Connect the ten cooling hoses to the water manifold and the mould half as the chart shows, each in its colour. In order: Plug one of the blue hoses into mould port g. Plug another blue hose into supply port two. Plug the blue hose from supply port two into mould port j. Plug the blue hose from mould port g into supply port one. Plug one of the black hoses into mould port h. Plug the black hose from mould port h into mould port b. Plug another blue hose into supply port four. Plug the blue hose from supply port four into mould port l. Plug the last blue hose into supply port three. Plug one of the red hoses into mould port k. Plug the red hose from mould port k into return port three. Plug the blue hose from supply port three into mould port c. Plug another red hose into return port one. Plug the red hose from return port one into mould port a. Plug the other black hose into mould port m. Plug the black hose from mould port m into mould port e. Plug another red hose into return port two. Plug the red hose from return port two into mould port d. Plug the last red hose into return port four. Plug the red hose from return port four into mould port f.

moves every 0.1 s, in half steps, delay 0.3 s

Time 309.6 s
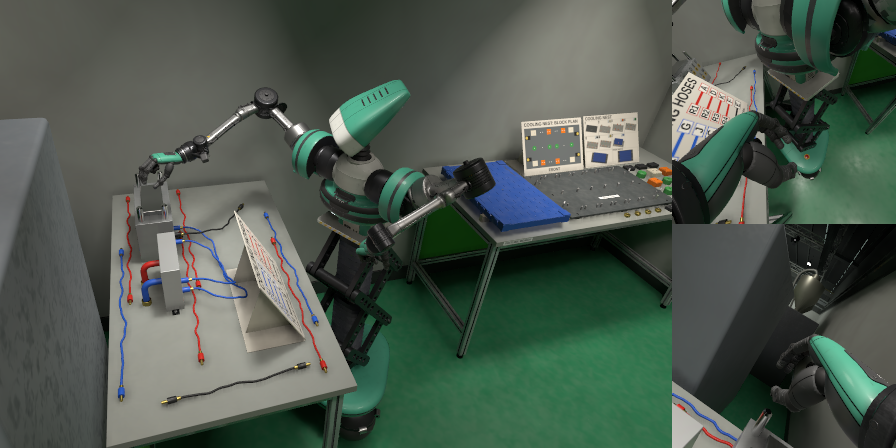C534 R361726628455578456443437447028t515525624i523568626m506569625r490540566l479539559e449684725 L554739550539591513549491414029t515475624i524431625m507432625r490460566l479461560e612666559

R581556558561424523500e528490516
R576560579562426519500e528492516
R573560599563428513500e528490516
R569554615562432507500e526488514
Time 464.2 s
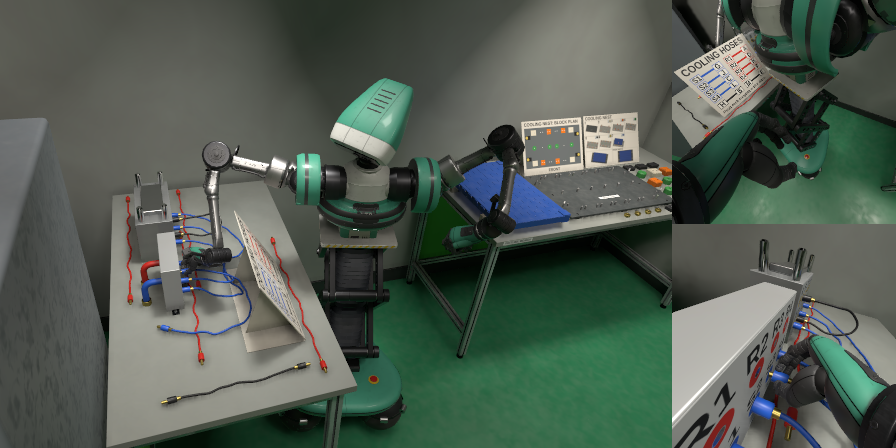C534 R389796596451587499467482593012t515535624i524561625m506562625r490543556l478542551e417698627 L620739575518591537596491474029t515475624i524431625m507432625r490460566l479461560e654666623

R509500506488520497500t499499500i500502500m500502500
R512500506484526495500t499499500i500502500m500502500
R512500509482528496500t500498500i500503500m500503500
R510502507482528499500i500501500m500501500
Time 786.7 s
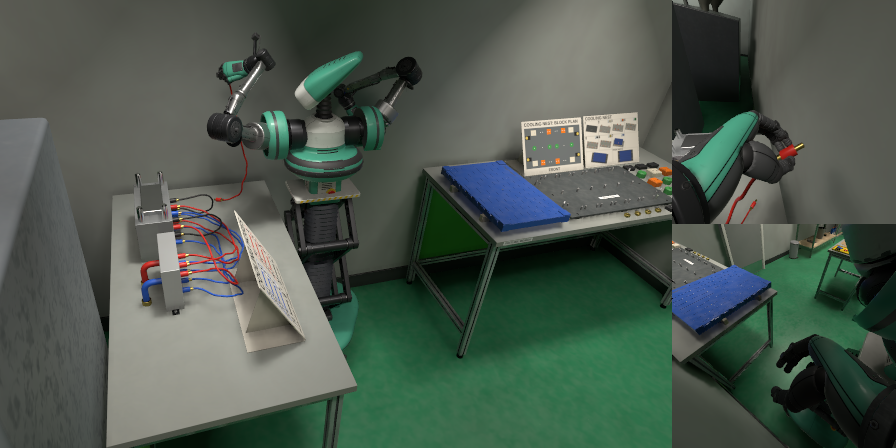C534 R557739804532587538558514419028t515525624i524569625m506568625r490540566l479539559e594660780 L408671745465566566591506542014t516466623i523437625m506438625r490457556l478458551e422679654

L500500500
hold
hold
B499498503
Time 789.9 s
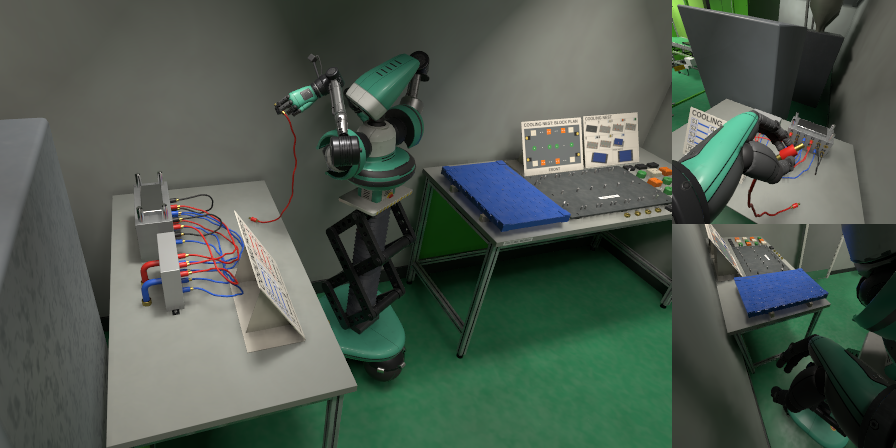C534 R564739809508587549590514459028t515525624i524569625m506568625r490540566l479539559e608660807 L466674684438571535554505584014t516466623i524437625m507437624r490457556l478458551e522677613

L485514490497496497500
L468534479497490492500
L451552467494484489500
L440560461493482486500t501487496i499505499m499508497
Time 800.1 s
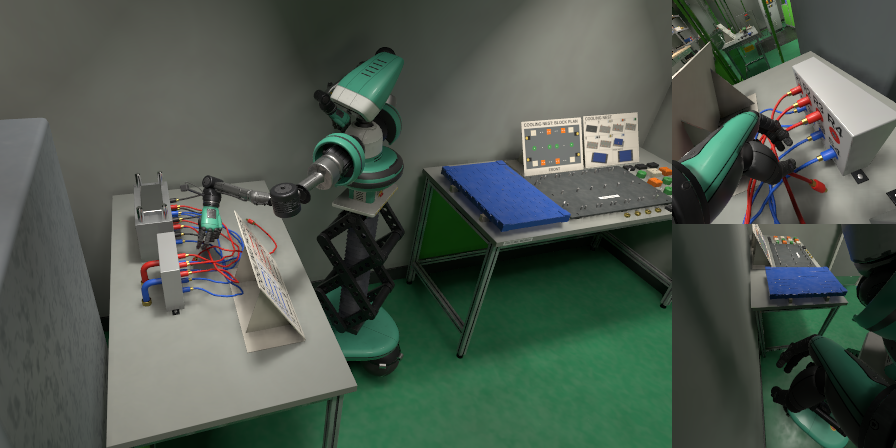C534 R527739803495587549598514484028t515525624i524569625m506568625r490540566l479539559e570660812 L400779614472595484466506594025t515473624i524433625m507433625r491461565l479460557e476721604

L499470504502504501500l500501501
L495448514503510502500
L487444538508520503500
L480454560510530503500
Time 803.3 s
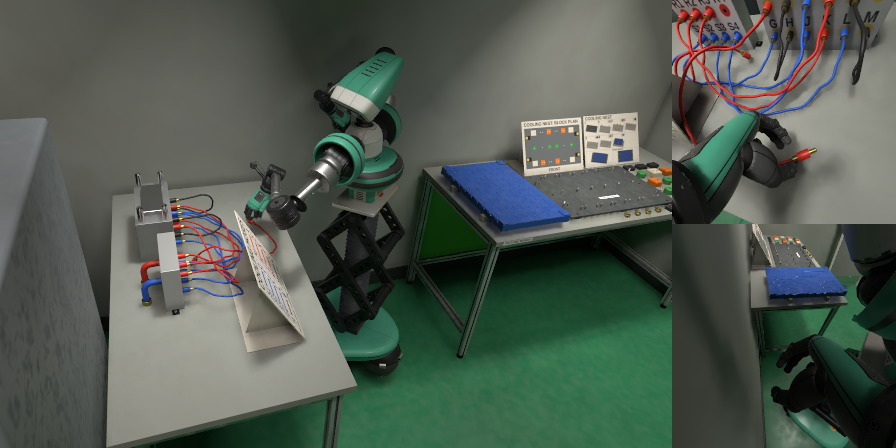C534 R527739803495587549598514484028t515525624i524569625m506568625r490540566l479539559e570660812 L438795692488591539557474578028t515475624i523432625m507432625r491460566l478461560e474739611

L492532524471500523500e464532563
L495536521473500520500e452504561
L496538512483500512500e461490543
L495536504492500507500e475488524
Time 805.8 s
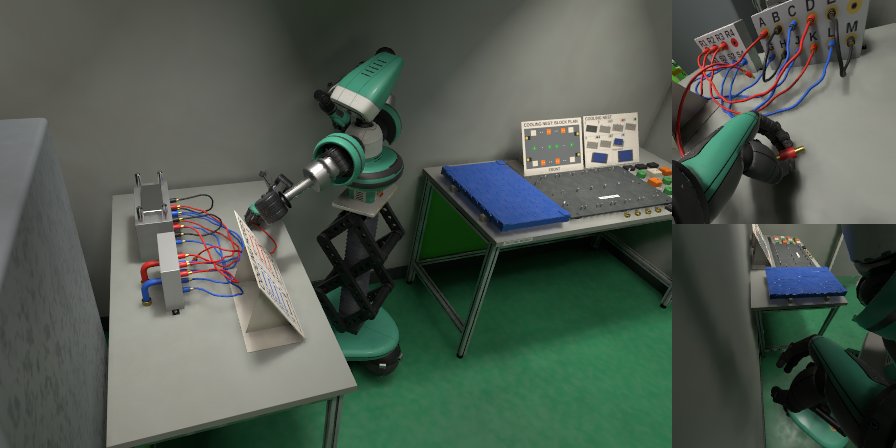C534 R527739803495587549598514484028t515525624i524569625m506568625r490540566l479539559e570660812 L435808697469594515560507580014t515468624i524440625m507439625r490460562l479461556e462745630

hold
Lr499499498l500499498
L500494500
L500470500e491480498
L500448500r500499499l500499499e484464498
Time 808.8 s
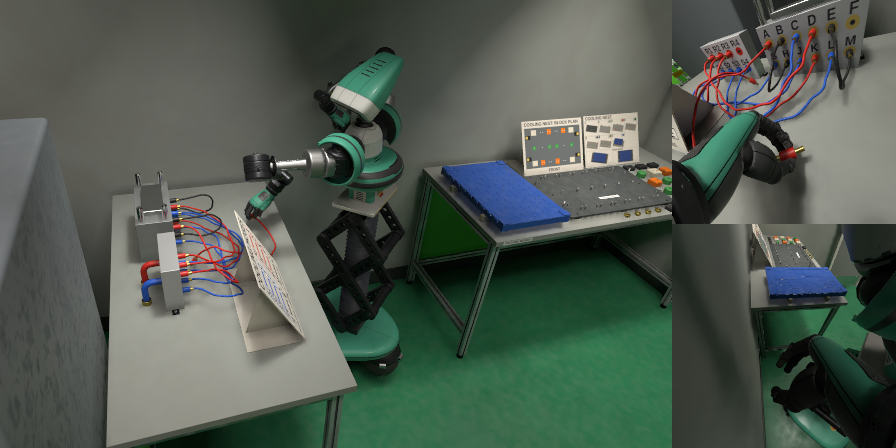C534 R527739803495587549598514484028t515525624i524569625m506568625r490540566l479539559e570660812 L435801697470594515559507580014t515468624i523440625m506439625r490457556l478458551e449714642

L483402482497508500500
L483394480497508500500t501487496
L482392481499508502500t501485495i499507497m500507497
L482392481499508502500t501483494i499508497m499508496e542470439
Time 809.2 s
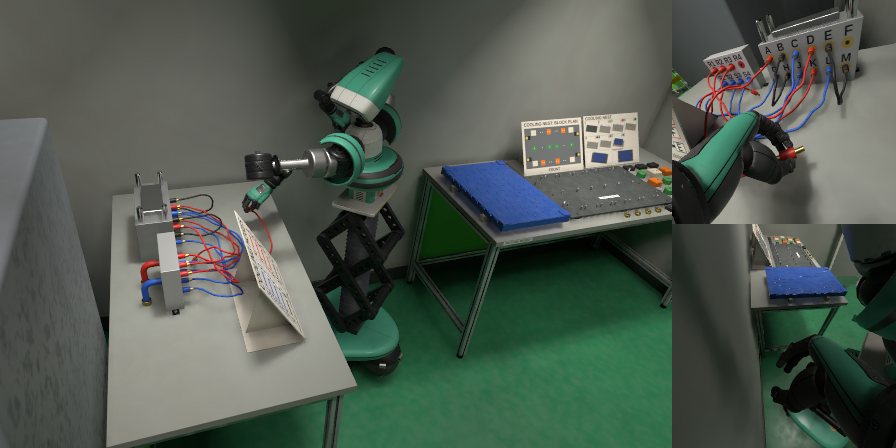C534 R527739803495587549598514484028t515525624i524569625m506568625r490540566l479539559e570660812 L432785695470594515563508577014t515468624i523440625m506439625r490457556l478458551e453707633

L482392481499508502500t502482494i499509497
L482392481499508502500
L482392481499508502500
L482394481499508502500
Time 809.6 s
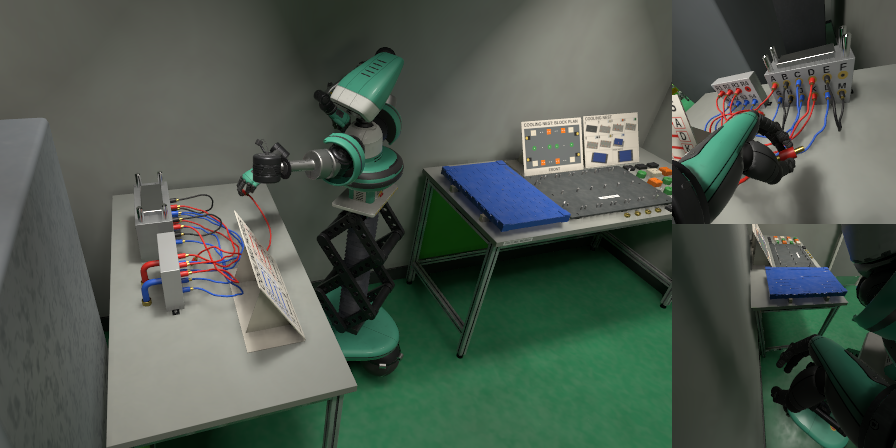C534 R527739803496587549598514484028t515525624i524569625m506568625r490540566l479539559e570660812 L428763691470594517568509573013t515468624i523440625m506439625r490457556l478458551e461701620

L482394481499508502500
L480392480497508500500t501488496i499506498m500505498
L482392481499510502500
L482392481499510502500e516482492
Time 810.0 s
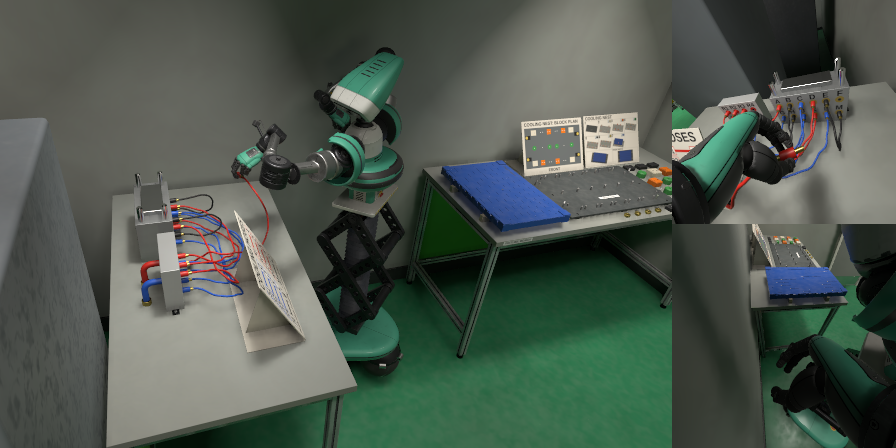C534 R527739803495587549598514484028t515525624i524569625m506568625r490540566l479539559e570660812 L425741687470594518572510569013t515468624i524440625m506440625r490457556l478458551e468700612

L482392481499508502500e512478494
L482392481499508502500e509472502
L483394482499508502500
L483392482499508502500
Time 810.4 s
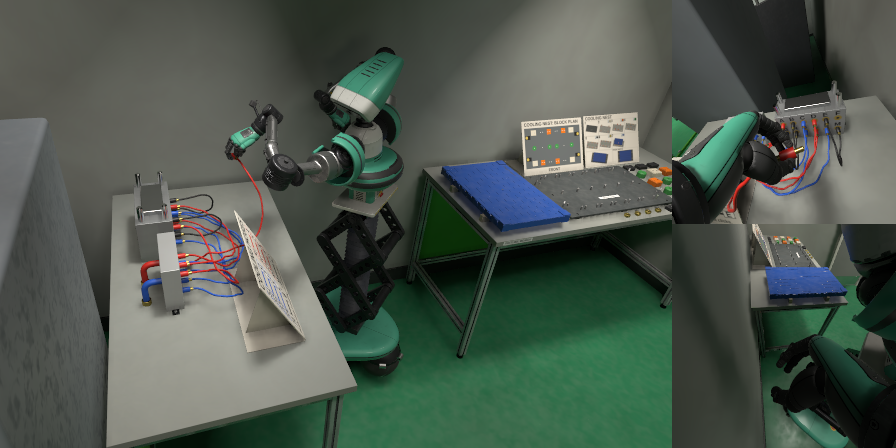C534 R527739803495587549598514484028t515525624i524569625m506568625r490540566l479539559e570660812 L420718683471594519576511564014t515468624i524440625m506439625r490457556l478458551e471697610

L480392483500508503500
L482392481499510504500
L482392481498510503500i499507498m500506497
L483392482499508502500t501485495m500507497
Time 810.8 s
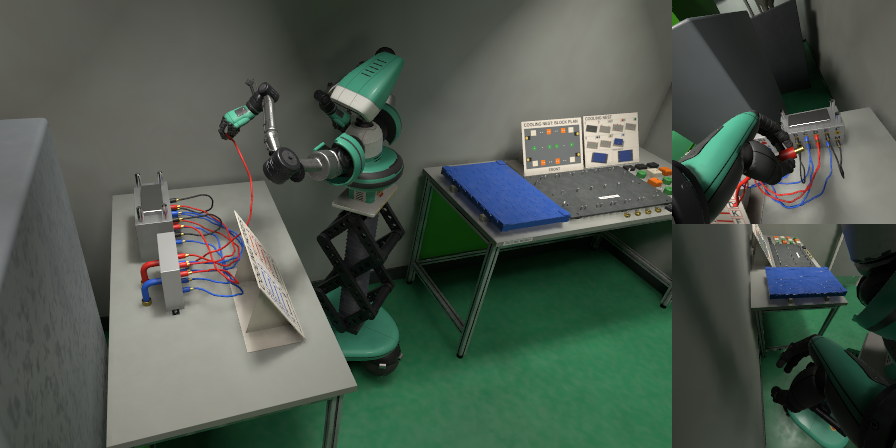C534 R527739803495587549598514484028t515525624i524569625m506568625r490540566l479539559e570660812 L417696680472594520580511559014t515468624i524440625m506439625r490457556l478458551e472692611

L483392482500508503500t501483495i499508497m500508497e505452524
L483392482500508503500t501482494i498509497
L482392481499508504500
L482392481498508503500m499509496
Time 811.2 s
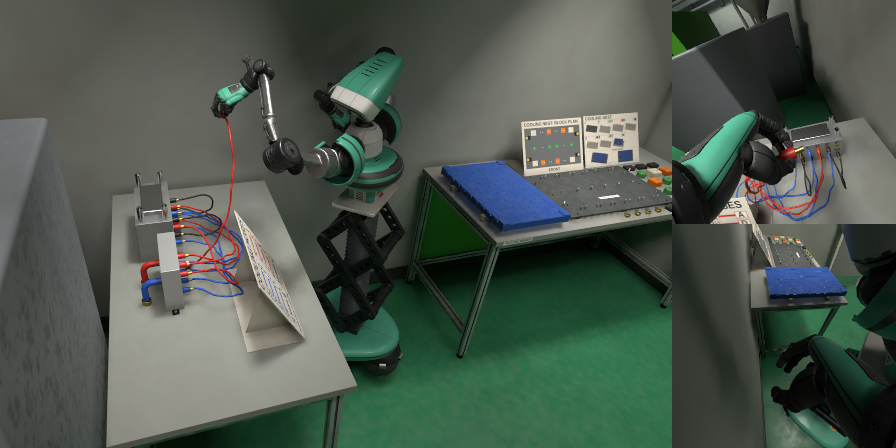C534 R527739803495587549598514484028t515525624i524569625m506568625r490540566l479539559e570660812 L413674676472594522584513553014t515468624i524440625m506439625r490457556l478458551e472683616

L483392482498508503500
L484392485500508503500
L483392492500508503500
L487396510500508503500
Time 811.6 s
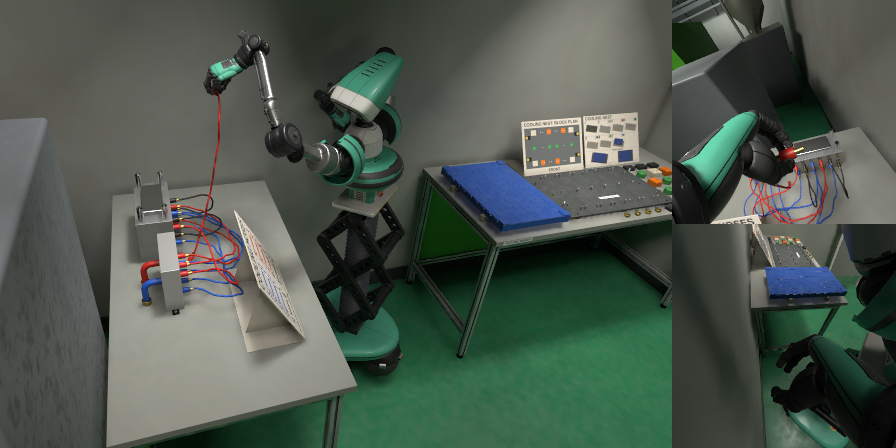C534 R527739803495587549598514484028t515525624i524569625m506568625r490540566l479539559e570660812 L409652672473594522587514548013t514468624i523440625m506439625r490457556l478458551e473672624

L492404534502508504500
L500430567502506504500
L506460592502502504500
L511490606503500502500
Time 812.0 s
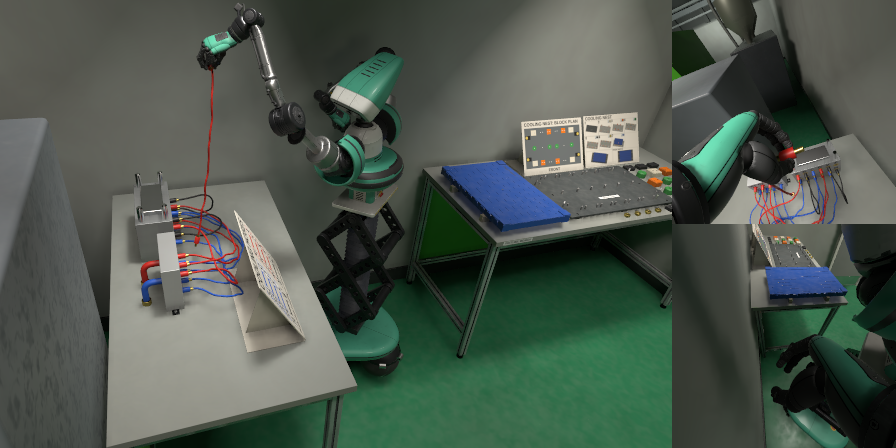C534 R527739803495587549598514484028t515525624i524569625m506568625r490540566l479539559e570660812 L406628675473593526590514542013t514468624i523440625m506439625r490457556l478458551e475659640

L515506608
L517516608504498501500
L520518607506498502500e501494538
L520520607
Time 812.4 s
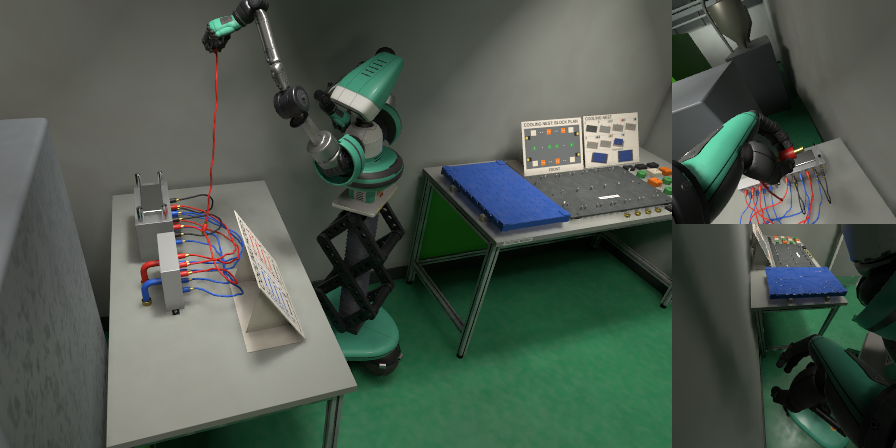C534 R527739803495587549598514484028t515525624i524569625m506568625r490540566l479539559e570660812 L409626697472592527590514542013t514468624i523440625m506439625r490457556l478458551e477654654

L521524605504500501500
L523536599504500501500
L524552588504498501500
L526572562
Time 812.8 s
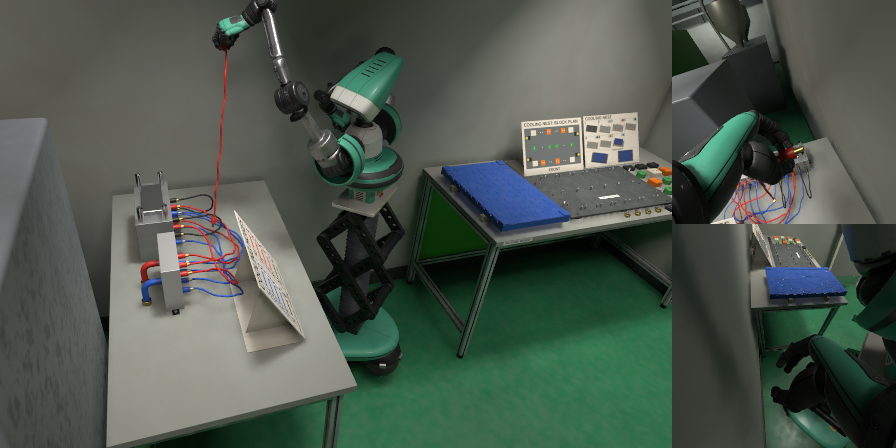C534 R527739803495587549598514484028t515525624i524569625m506568625r490540566l479539559e570660812 L413630716471591530589514543013t514468624i523440625m506439625r490457556l478458551e477654663

L529588534503500500500
L529598501
L527602477
L526600462
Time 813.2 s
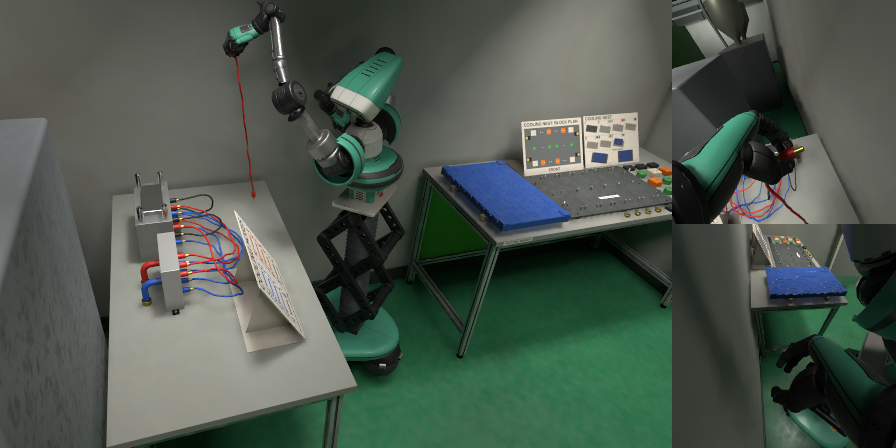C534 R527739803495587549598514484028t515525624i524569625m506568625r490540566l479539559e570660812 L419647731470590532589514544013t514468624i523440625m506439625r490457556l478458551e472657661

L522598457500500497500
L517598453500498497500e489542427
L514596448500496497500e495542429
L508592442500492497500
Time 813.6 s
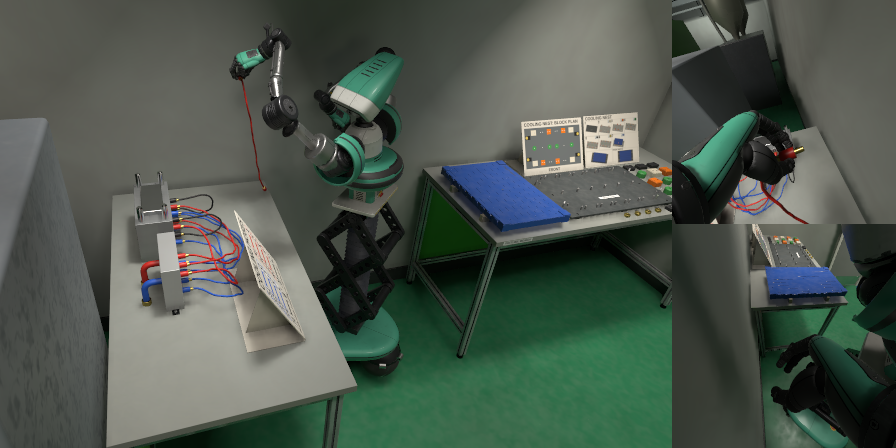C534 R527739803495587549598514484028t515525624i524569625m506568625r490540566l479539559e570660812 L423666725470590533589514544013t514468624i523440625m506439625r490457556l478458551e467665645

L500588436500488497500
L491582431498486499500
L483576425498484499500
L477572421498480496500t503483495
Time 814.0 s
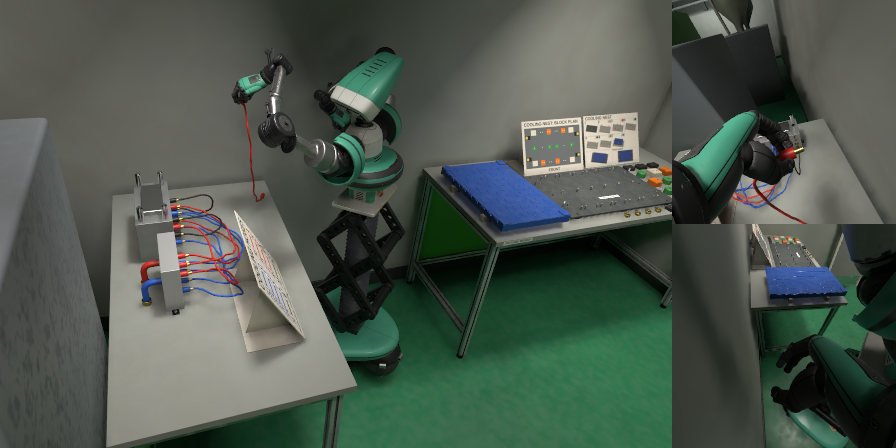C534 R527739803495587549598514484028t515525624i524569625m506568625r490540566l479539559e570660812 L425685713469590532586513549013t514468624i523440625m506439625r490457556l478458551e466675631

L474568418498478496500t503486495i499507497m500508496
L469562417500478497500t503484495i499508497m500509496
L468560416501478498500t502483494i499509497
L468560416500476497500
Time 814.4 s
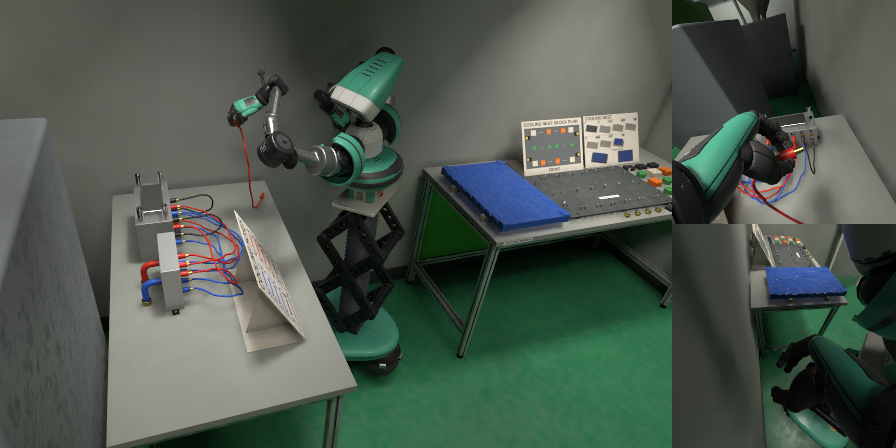C534 R527739803495587549598514484028t515525624i524569625m506568625r490540566l479539559e570660812 L420702695466590526578512561014t515468624i523440625m506440625r490457556l478458551e467687619

L469562415498476499500
L468562416498476499500t501486496i499508498m500507497
L468562416500476500500t501484495i499508497m499508496
L468560416501476498500t501483495i498509497
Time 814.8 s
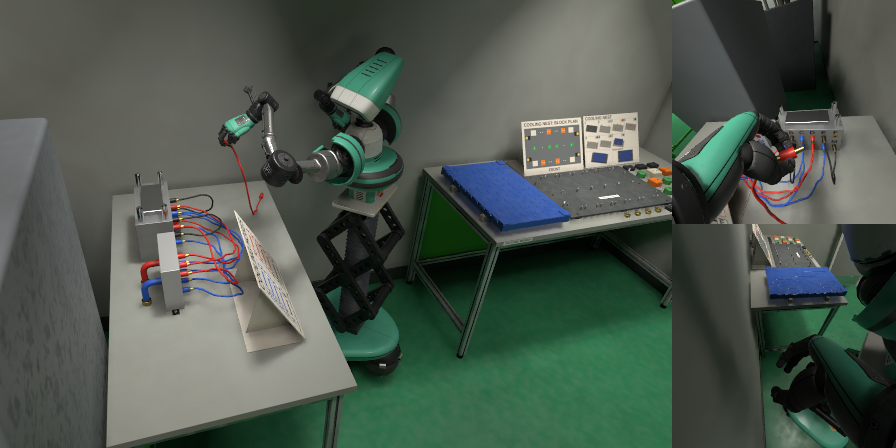C534 R527739803495587549598514484028t515525624i524569625m506568625r490540566l479539559e570660812 L414713679463591521569511572013t515468624i523440625m507440625r490457556l478458551e471699610

L468560416501476498500
L469562417500474500500t501485496i499507498m500507497
L474564418498472499500t502483494i499508497m500508496
L478568419500468497500i499509497
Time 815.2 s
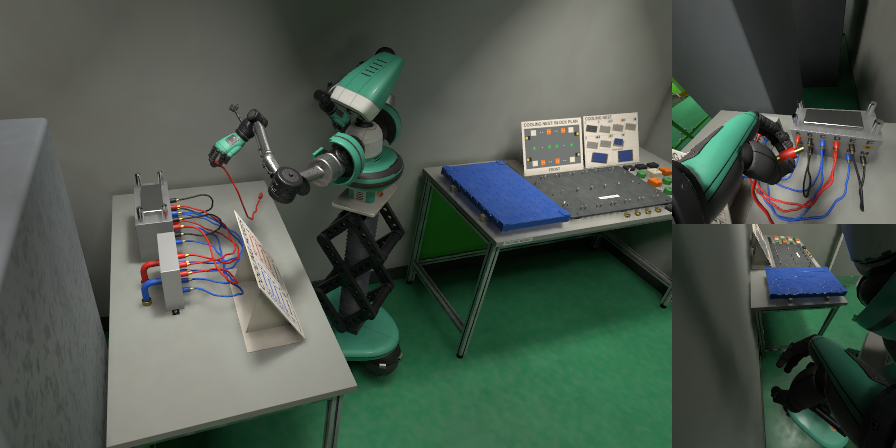C534 R527739803495587549598514484028t515525624i524569625m506568625r490540566l479539559e570660812 L406726662461591516556509582013t515468624i523440625m506440625r490457556l478458551e478709603

L480570420501466498500
L484572424500464497500t501483494
L491574428501462496500
L495572436501458496500
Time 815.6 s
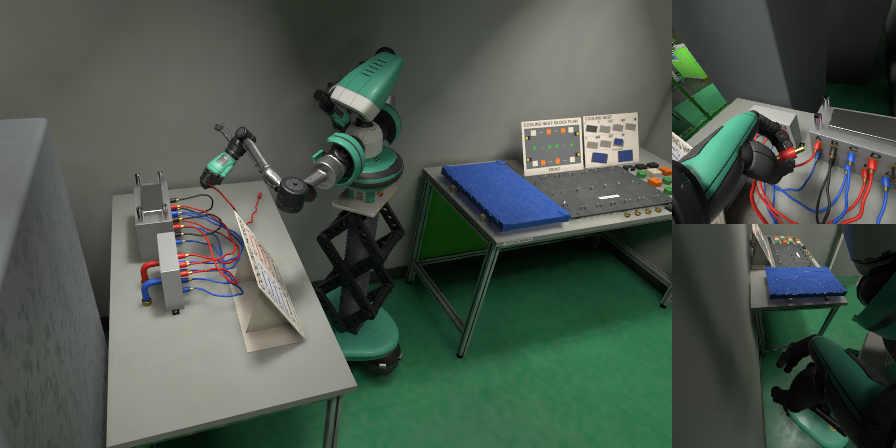C534 R527739803495587549598514484028t515525624i524569625m506568625r490540566l479539559e570660812 L401740645460591508537508593013t515468624i523440625m506440625r490457556l478458551e482715600

L498570442501458496500
L502566447501458496500
L504566448501460496500
L504566448502460497500
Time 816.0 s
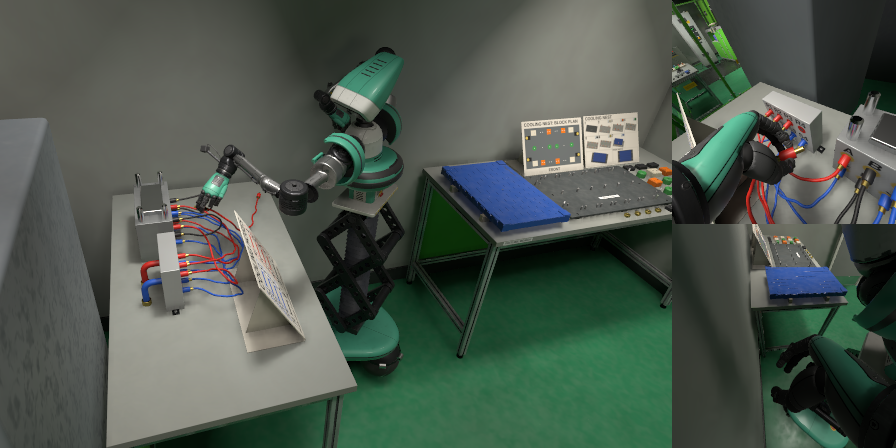C534 R527739803495587549598514484028t515525624i524569625m506568625r490540566l479539559e570660812 L400756630462593497509507599013t515468624i523440625m506440625r490457556l478458551e482715600

L503566450502460497500t501485495i499507497m500507497
L503554460502466497500t501484495i499508497m500508497
L503538470502476497500t501483494
L502518484501488498500
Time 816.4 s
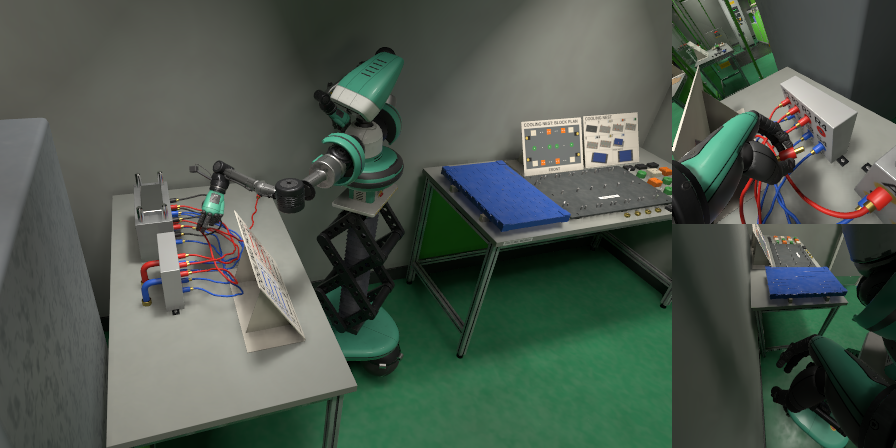C534 R527739803495587549598514484028t515525624i524569625m506568625r490540566l479539559e570660812 L400771618468594487477506597014t515468624i523440625m507440625r490457556l478458551e479715602

Lt501488497i499506499m499506498
Li499506498
L500498500m499506497
hold
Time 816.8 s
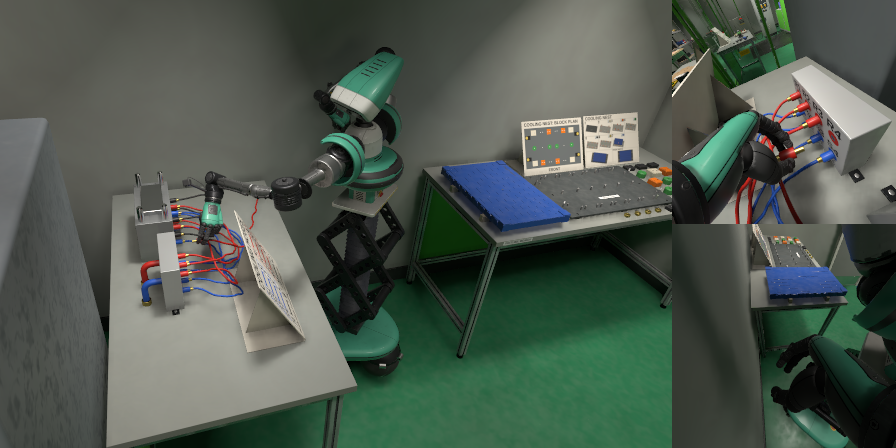C534 R527739803495587549598514484028t515525624i524569625m506568625r490540566l479539559e570660812 L401775615470594485470506595014t515468624i524440625m507439625r490457556l478458551e477714603

L491504496500498500500
L474512491500494500500
L459518485499490502500
L450520480499490502500
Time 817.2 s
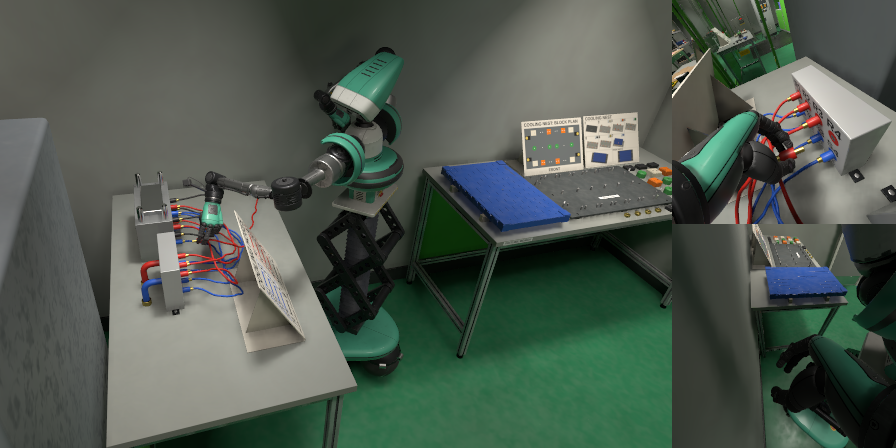C534 R527739803495587549598514484028t515525624i524569625m506568625r490540566l479539559e570660812 L400775614470594485469506595014t515469624i523441625m506440625r490457556l478458551e477714603

L452516481500492503500t502485495m500506497
L462508487t502483495i499507498m500507497
L476500492t502482494i499508498m500508497e482490514
L486498495i498509497
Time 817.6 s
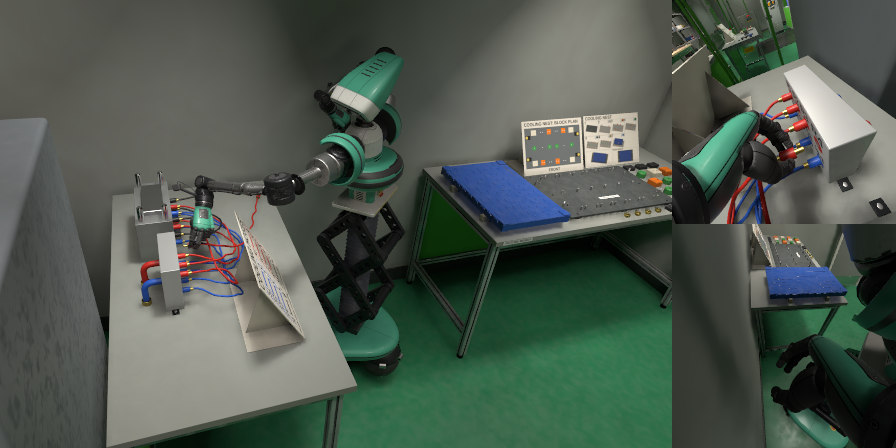C534 R527739803495587549598514484028t515525624i524569625m506568625r490540566l479539559e570660812 L391779611470594482463506593014t515469624i523441625m506440625r490457556l478458551e469713609

L492498497t501488497i499506498m499506498
hold
Lt501488496
hold
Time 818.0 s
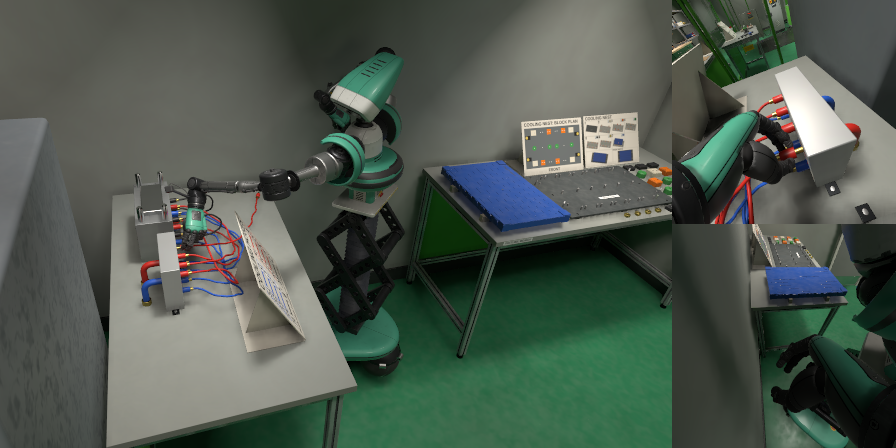C534 R527739803495587549598514484028t515525624i524569625m506568625r490540566l479539559e570660812 L387780610470594483462505593014t515468624i523440625m507439625r490457556l478458551e467712612

hold
hold
hold
hold
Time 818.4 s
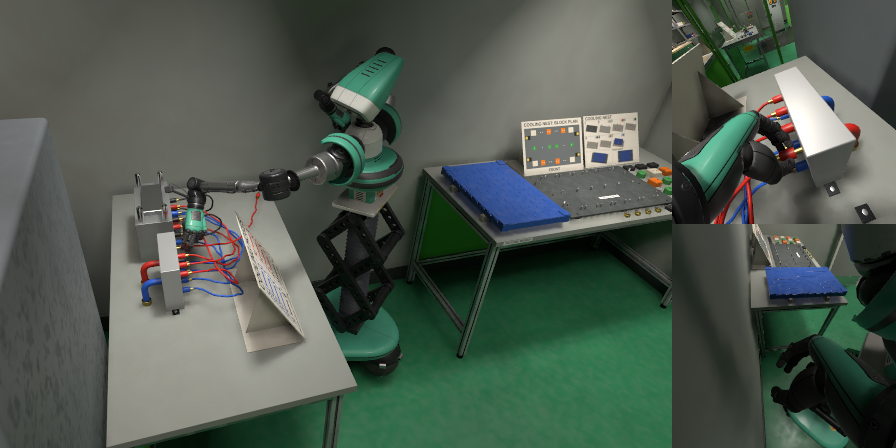C534 R527739803495587549598514484028t515525624i524569625m506568625r490540566l479539559e570660812 L387780610470594483463505593014t515468624i524440625m506439625r490457556l478458551e467712612

hold
L495500496500494500500t502485496i499507498m500507497
L490500497500490500500t502483494i498508497m500508496
L485500496500490500500t503481494i498509497m499509496
L485500496500494500500t504479492m499510495
Lt506477491i499510496m499511494
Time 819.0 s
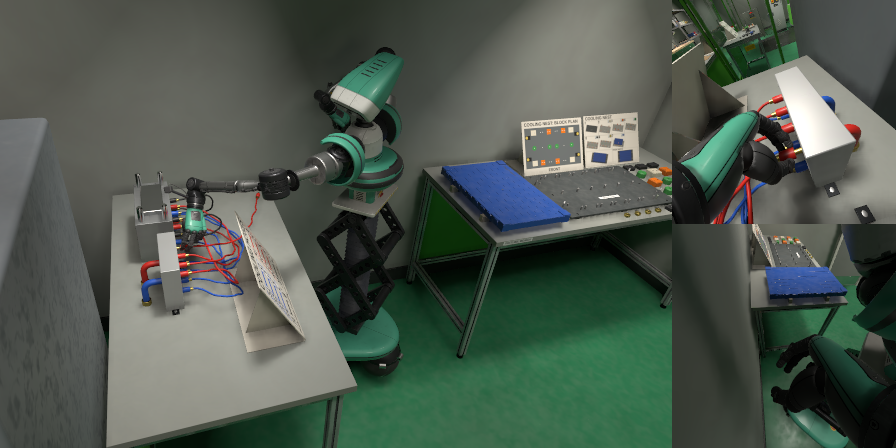C534 R527739803495587549598514484028t515525624i524569625m506568625r490540566l479539559e570660812 L386780609470594481459505591014t513468624i523441625m507439625r490457556l478458551e465711613

L492502497500502500500t506475491i499511496m499512494
Lt506476491
L497500498i498511496
hold
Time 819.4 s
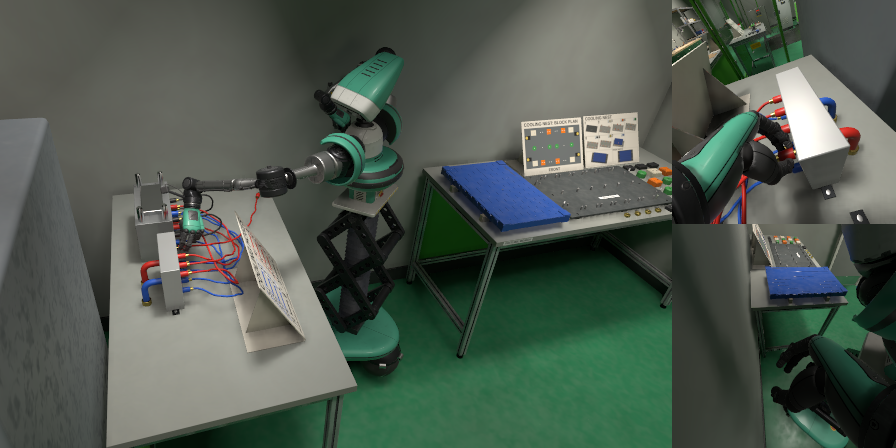C534 R527739803495587549598514484028t515525624i524569625m506568625r490540566l479539559e570660812 L385780609471594481457505590013t513468624i523441625m506439625r490457556l478458551e464711615

hold
L498500499t503487496i499506498m500506497
L503500500t500501500i501500500m500501500
L507502500502494504500i500499500m500499500
L510502503504484511500t500501500i500498500m500498500
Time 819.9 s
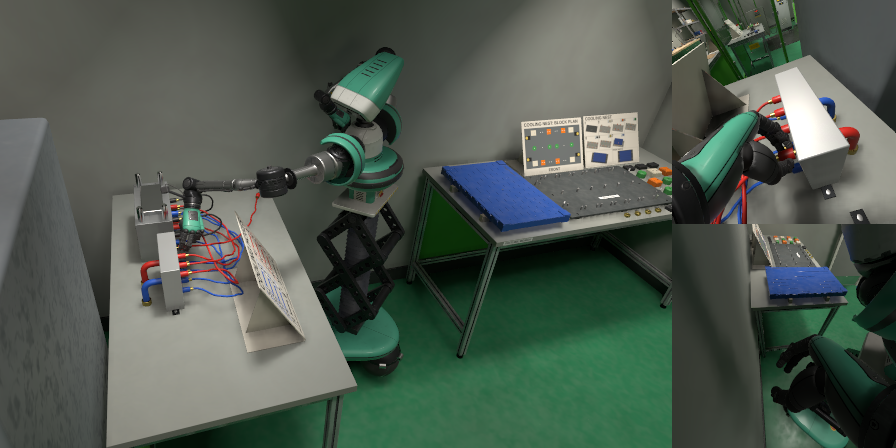C534 R527739803495587549598514484028t515525624i524569625m506568625r490540566l479539559e570660812 L385780609471594481458505591013t513468624i523441625m506439625r490457556l478458551e464711615

L516504505506476515500t500501500i500498500m500498500
L522504507507470518500t500502500i500497500m500497500
L525504506507466520500t500503500m500498500
L522502507507466520500i500498500
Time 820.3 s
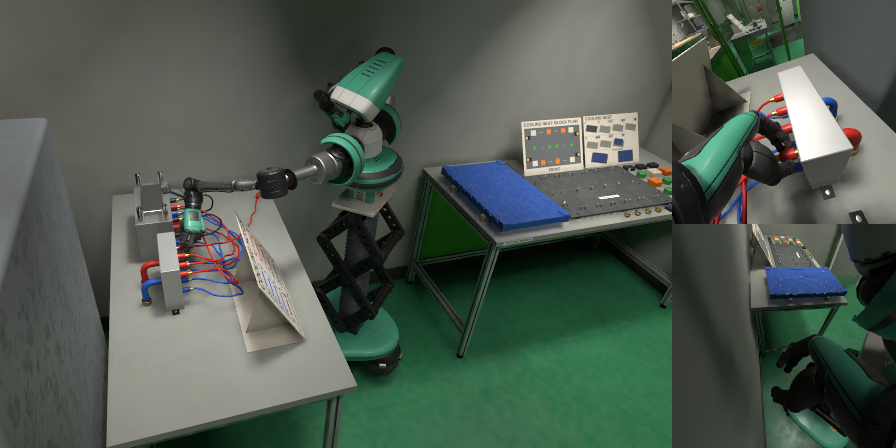C534 R527739803496587549598514484028t515525624i524569625m506568625r490540566l479539559e570660812 L386780609467593480451501587018t513471624i523439625m506437625r490457556l478458551e465712614

L518502506505472516500t500501500
L514502505503480512500t500499500i500498500r500501502l500501501
L508502503501488506500t501499500i500498500m500499500r500503503l500501503
Li500498500r500502506l501502506
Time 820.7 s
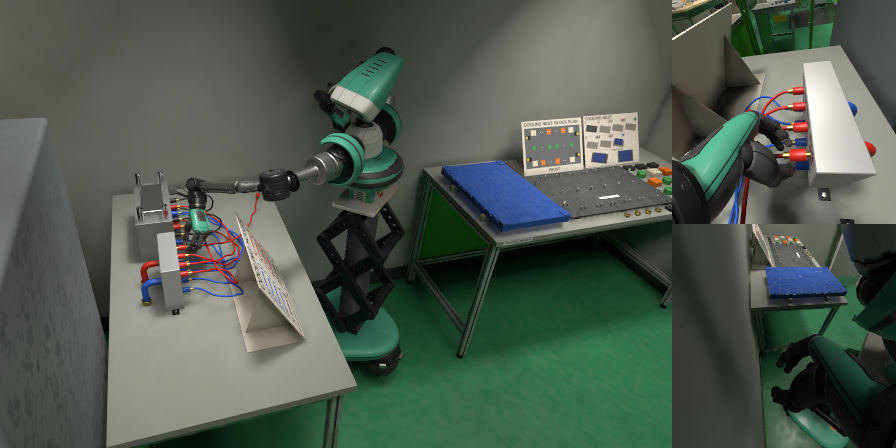C534 R527739803495587549598514484028t515525624i524569625m506568625r490540566l479539559e570660812 L391780611459588476432488572023t513473624i523437625m506435625r490457556l478458551e467712611

Lr500500504l500500504
Lt501500500r500500503l500500502
Lt501497500i500502500m501502500r500501505l501501504
Lt501495500i500504500m501504500r500501504
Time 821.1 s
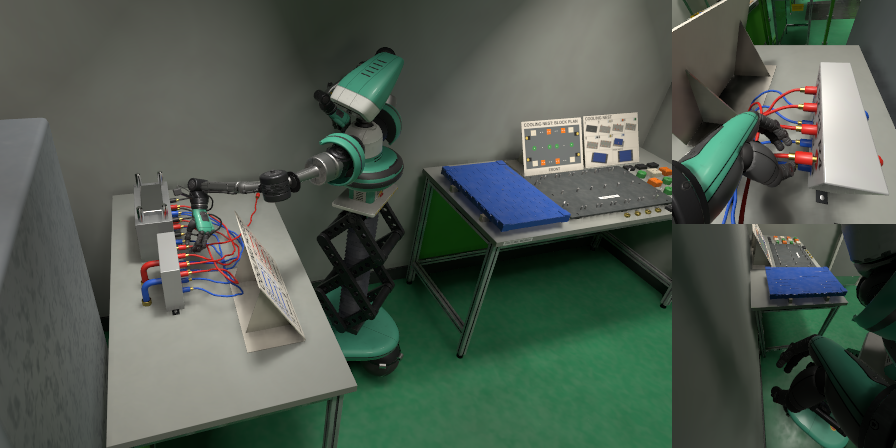C534 R527739803495587549598514484028t515525624i524569625m506568625r490540566l479539559e570660812 L392781611458587474428486568024t514473624i523434625m506434625r490459561l478460556e467713611

Li500504500m500504500
Lt500496500i500504500m500504500l500500501
Lt500496500i500504500m500504500
Lt500496500i500504500m500504500
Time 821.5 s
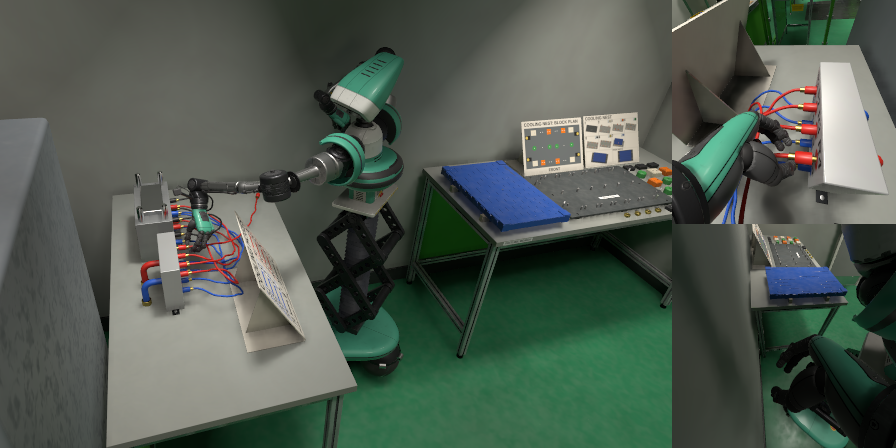C534 R527739803495587549598514484028t515525624i524569625m506568625r490540566l479539559e570660812 L392781611458587474428486569018t515470624i523437625m507437625r490460566l479461559e467713611

Lt500501500i500505500m500505500
Li500505500m500505500
Li500505500m500506500
Li500505500m500506500
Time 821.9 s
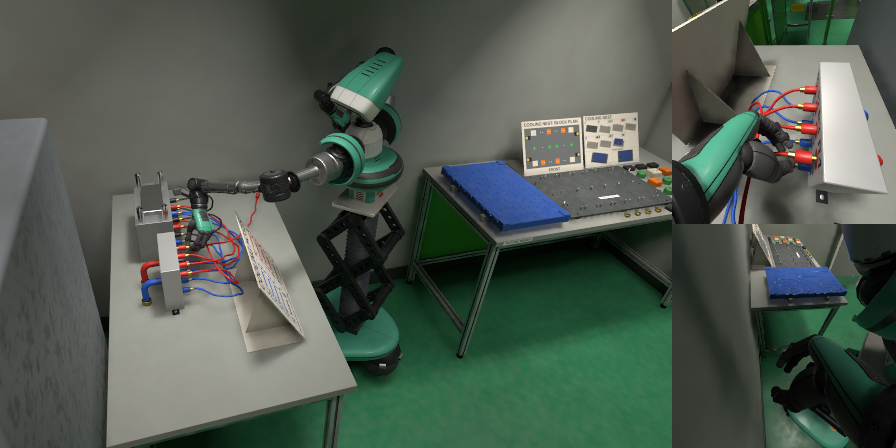C534 R527739803495587549598514484028t515525624i524569625m506568625r490540566l479539559e570660812 L392781611458587474429486569012t515468625i523442625m506441625r490460566l479461560e467712611

Lt501499500i500505500m500506500
Li500505499m500507499
Lt501496499i500503499m499504498
Lt501489498i499503499m499505497r500500499l500500499
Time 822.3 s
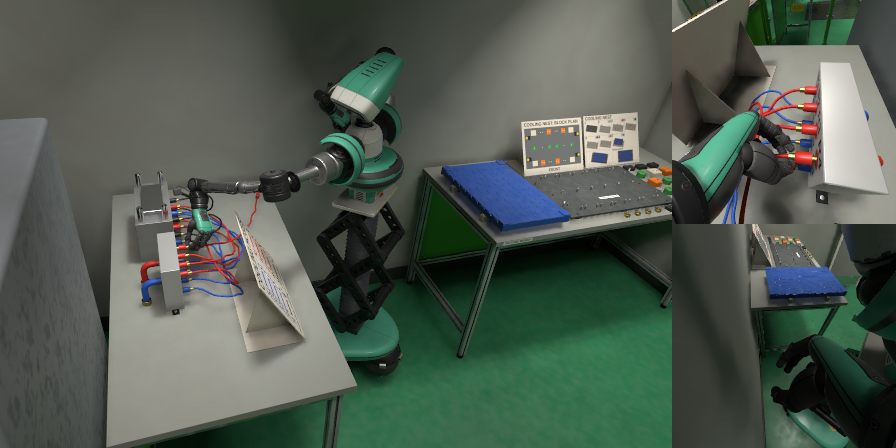C534 R527739803495587549598514484028t515525624i524569625m506568625r490540566l479539559e570660812 L392781611458587474429486569009t514471625i524448626m507446627r490460566l479461560e467713611

Lt502484496i498505498m499507496r500500497l500500497
Lt503481494i498507497m499509495l501500497
Lt503482495r500500497
Lt502484496i498506498m499508497r500500497l501499497
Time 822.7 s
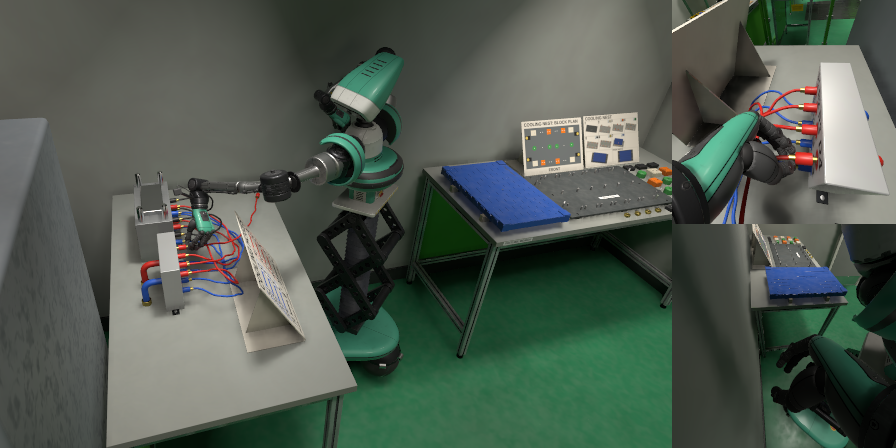C534 R527739803495587549598514484028t515525624i524569625m506568625r490540566l479539559e570660812 L392781611458587474429486569007t514470625i524450625m506448626r490460565l479461559e467713611

Lt502489498i499504499m500506498
Lt502490498i499503499m500505498r500500497l500500498
Lt502488497i499505498m500507497r500499497l500500498
L492500497t502486496i498506498m499508496
